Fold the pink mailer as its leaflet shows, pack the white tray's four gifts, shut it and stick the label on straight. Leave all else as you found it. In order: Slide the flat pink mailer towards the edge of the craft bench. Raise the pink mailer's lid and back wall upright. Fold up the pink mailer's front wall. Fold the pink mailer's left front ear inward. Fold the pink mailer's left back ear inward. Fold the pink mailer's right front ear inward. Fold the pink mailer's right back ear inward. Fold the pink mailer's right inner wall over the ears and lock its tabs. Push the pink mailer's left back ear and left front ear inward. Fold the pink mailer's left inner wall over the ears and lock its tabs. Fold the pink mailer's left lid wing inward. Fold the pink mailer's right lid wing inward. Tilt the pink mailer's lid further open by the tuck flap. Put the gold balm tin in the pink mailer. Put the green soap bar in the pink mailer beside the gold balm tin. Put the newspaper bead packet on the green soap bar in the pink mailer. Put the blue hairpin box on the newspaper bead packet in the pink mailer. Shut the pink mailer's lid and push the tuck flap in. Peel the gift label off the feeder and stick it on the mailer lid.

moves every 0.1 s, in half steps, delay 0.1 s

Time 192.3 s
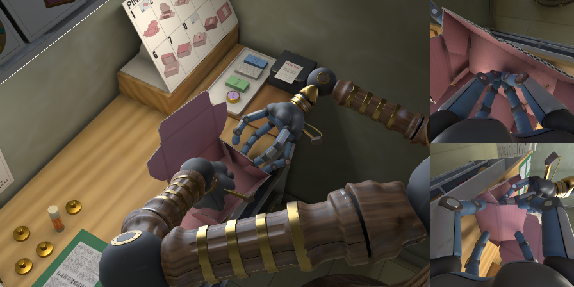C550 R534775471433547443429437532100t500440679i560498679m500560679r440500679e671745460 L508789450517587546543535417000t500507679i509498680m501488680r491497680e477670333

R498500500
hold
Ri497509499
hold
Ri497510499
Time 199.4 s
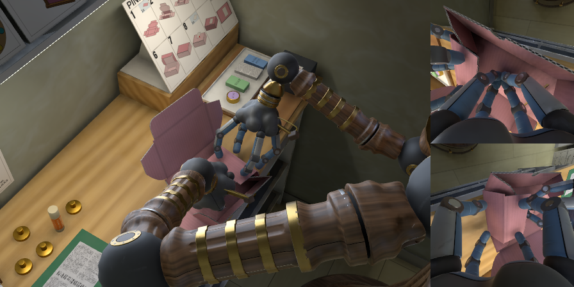C550 R527781472468588464406466501099t500443679i561499679m499561679r442500679e637748451 L509789450517587546543535417000t500507679i509498680m501488680r491497680e477670333

R497508495517500485500
R498506498512500490500t500501500i499500500m500499500
Rt500505499i495500499m500495499r506500499
Rt500501500i497500500m499497500r501500500
Rt500499500i497500500r499500500
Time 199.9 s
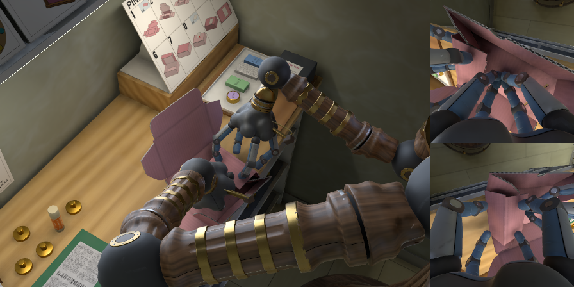C550 R526782472475593472404474498092t500446679i558500679m500558679r446500679e632747448 L509789450517587546543535417000t500507679i509498680m501488680r491497680e477670333

Rt500496500i499499500m499499500r495500500
R503498503493500505500t500495500i501499500m499501500r495500500
R505496505485500513500r496500500
R507494508482500517500i502499500m499502500
R509490508480500518500
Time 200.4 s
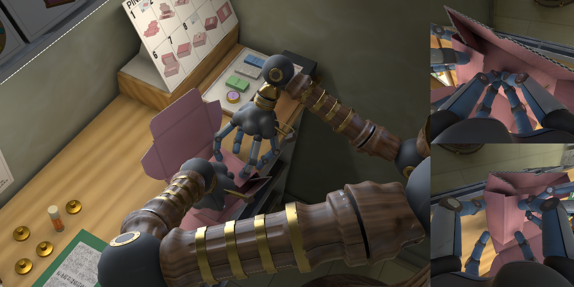C550 R526781472470589466405468500098t500441679i559500679m500559679r441500679e635748449 L509789450517587546543535417000t500507679i509498680m501488680r491497680e477670333

R509490508480500518500
R509494508480500518500m500501500
R507494508478500518500
R509494508478500518500
R510496510479500520500i500501500
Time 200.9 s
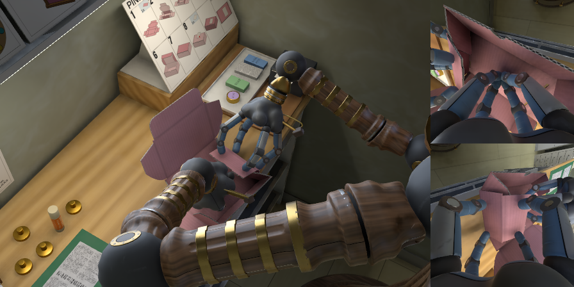C550 R527779473457575450412454507100t500441679i560499679m500560679r441500679e643748454 L509789450517587546543535417000t500507679i509498680m501488680r491497680e477670333

R510496510479500520500e529500516
R510498510480502518500
R509498508482500517500
R507498506487500512500
hold
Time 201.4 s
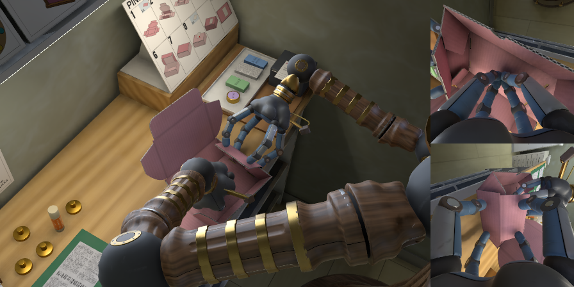C550 R529778475446557438420442517100t500440679i560500679m500560679r441500679e650748457 L509789450517587546543535417000t500507679i509498680m501488680r491497680e477670333

hold
L501488494502488498500
L497466493507478497500
L491448494511480496500
L490442490515490495500t500477484i466502474m499534475r535502474e505484448
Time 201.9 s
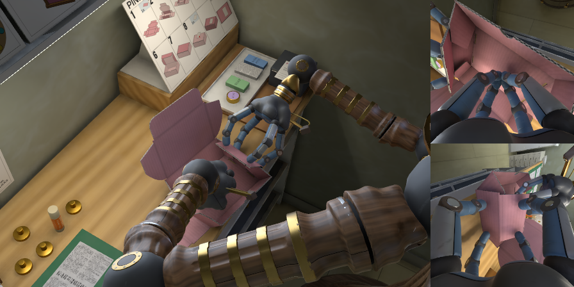C550 R529777475445555438421441518100t500440679i560500679m500560679r441500679e651748458 L508785449513586550552537423000t500508679i509498680m501488680r491498680e479674326

L488440481520502494500t500504501i493502494m499507494r507502494
Rm500499500 L487442475520512492500t500550510i548502509m499450509r452502509
L488454477516512493500t500592503i593501502m499415504r407501502
L493468486513510497500t500581499i586500501m500411499
L494474489511508496500t500547492
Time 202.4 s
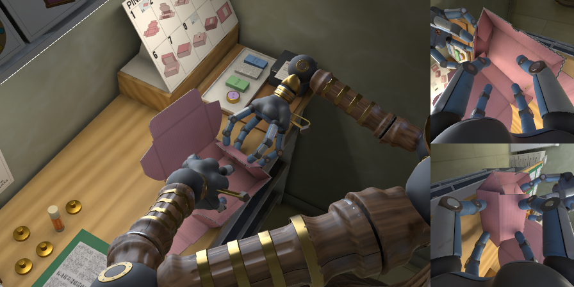C550 R529777475445555438421441518100t500440679i560500679m500560679r441500679e651748457 L504770444520576562551546427127t500577689i570500689m500430689r431500689e477660316

Ri500499500 L490478488509506498500t500522492i525500492m500474492r474500492e491454506
L490478488509506498500t500514494i513500495e522534445
L495472485511508496500e543578411
L494466482515510495500t500505498e556594408
L491466484518512492500t500499500
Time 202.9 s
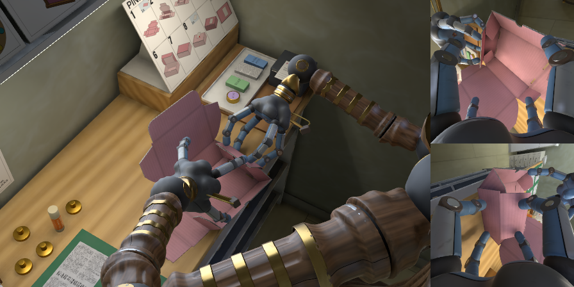C550 R529777475445555438421441518099t500440679i560500679m500559679r441500679e651747458 L501763441526569567548551429196t500612678i609500679m500391679r391500680e479658307

L490468488521514490500t500497501
Ri499500501 L490470492523514488500
L487472493523512487500
L485474495523512487500
L487478495523512487500
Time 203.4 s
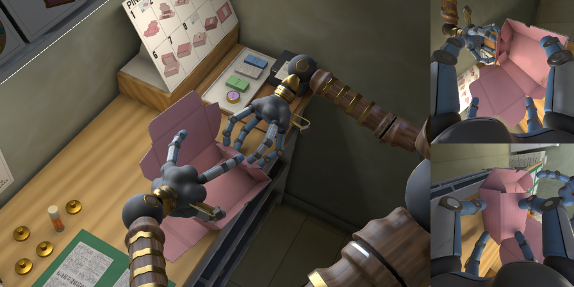C550 R529777475445555438421441518099t500440679i560500679m500559679r441500679e651747457 L498754438541551575545560434196t500610679i609500679m500390679r391500679e497684291

L488480498523514487500e531564517
L490486498523514487500e523556527
Ri498500499 L492492498523512487500e520552533
L494498499521512486500e516550538
L497506497519514486500e510546547
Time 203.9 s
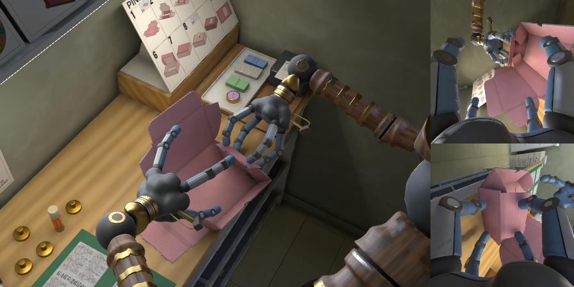C550 R529777475445556438421441518099t500440679i559500679m500559679r441500679e651748457 L495749437556528578546568443196t500610679i609500679m500390679r391500679e506701294

L497518497519516486500e504542556
L498522500517514487500e500534557
L502516500510508492500e500518537
Ri500500499
Ri501500500
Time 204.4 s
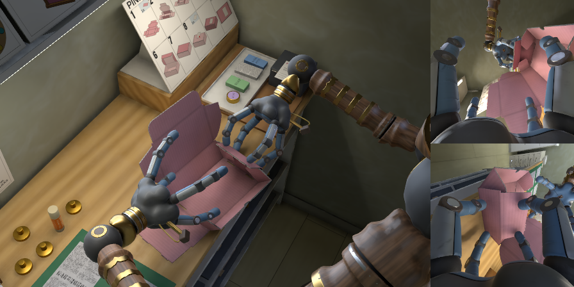C550 R529777475445555438421441518099t500440679i559500679m500559679r441500679e651748457 L494752436566510574548571448196t500610679i609500679m500390679r391500679e508710306

L502498500
L500502498
L498512491
L499518487
Rm500501500 L502518492
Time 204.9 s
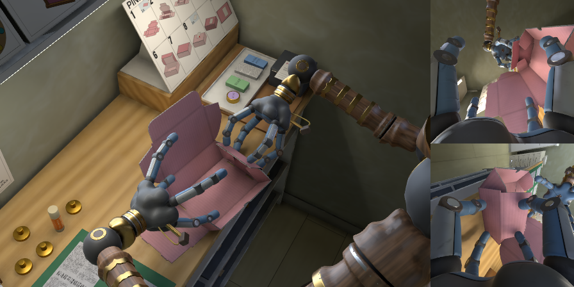C550 R529777475445555438421441518099t500440679i560500679m500559679r441500679e651748458 L493754435566510574548571448196t500610679i609500679m500390679r391500679e508710306

L502516498t500496500i497500500m500503500r503500500
L503512503498500502500t500495502i493500502m500507502r507500502
L503508503t500499500i500500499m500500499r499500500
L502506502498500502500t500497499i497500499m500503499r503500499
L502506500t500498499r501500499
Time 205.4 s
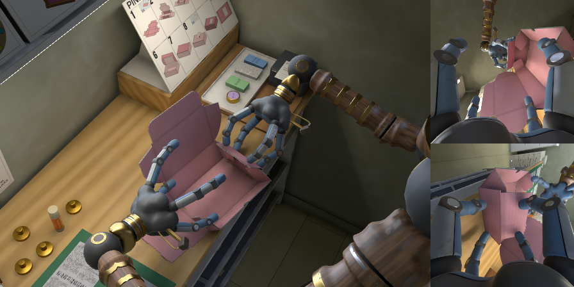C550 R529777475445555438421441518100t500440679i560500679m500560679r441500679e651748457 L493758434566511574547570447192t500605680i606500680m500394679r393500680e509712307

Ri500500501 L502506500499500504500t500498499i496500500m500504500r502500499
L502506502499500504500t500498499i495500500m500505500r503500499
L503508503t500499499i495500500m500505500r503501499
L504508501500500502500t500496500i495500500m500505500r506501500
L504508501499500504500t500499500i496500500m500505500
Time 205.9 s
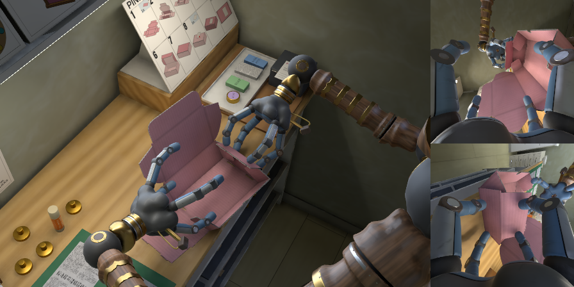C550 R529777475445555438421441518100t500440679i560500679m500560679r441500679e651748457 L493759435566514574546570445176t500597679i598500679m500402679r400499679e508711308

L504508501t500497500i496500500m500505500r507501500
L504506501500498502500t500495499i496500500m500505500r504500500e495498503
Ri499499499 L503508503499498504500t500494499i492500500m500505500r506500500
L502506502t500495499i495500500m500505500
L502504500t500503500i495500500m500505500r504500500
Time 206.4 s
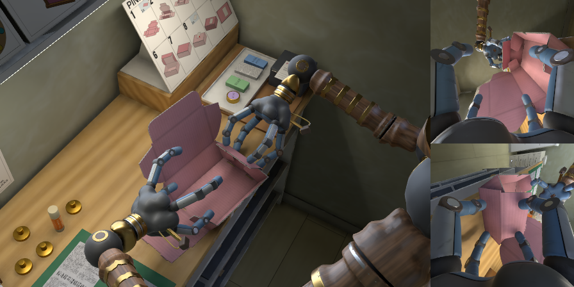C550 R529777475445555438421441518100t500440679i560500679m500560679r441500679e651748457 L493761435566517574545569444157t500585679i590500679m500409679r409500679e507710307

L502504500500500502500t500503500i496500500m500505500r504501500
Lt500502500r504501500
Lt500502500i496500500m500504500
Lt500491500i482500500m500518500r517500500
Lt500482500i469500499m500531499r530500499
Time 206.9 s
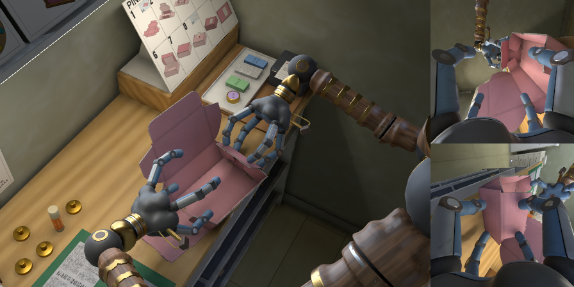C550 R529777475445555438421441518100t500440679i560500679m500560679r441500679e651748457 L493762435566518573545569443149t500584679i584500679m500416679r415500679e507710308

Lt500483499i476500499m500523499r525500499
Lt500509500i515500500m500485500r487500500
Lr476500500
Lt500514500
Lt500505499m500492499
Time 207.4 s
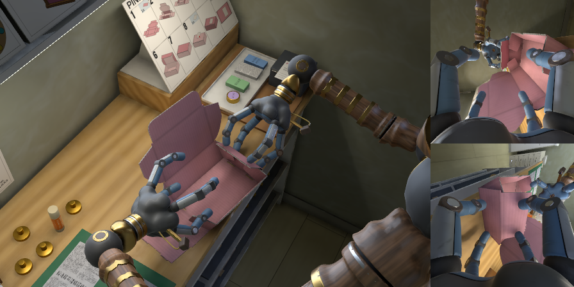C550 R529777475445555438421441518100t500440679i560500679m500560679r441500679e651748457 L493762435565517574545570444143t500582680i581500680m500420679r420500680e507710308

Ri500500501 Lt500503499r495500499
hold
Lt500503500
Lt500503500
hold
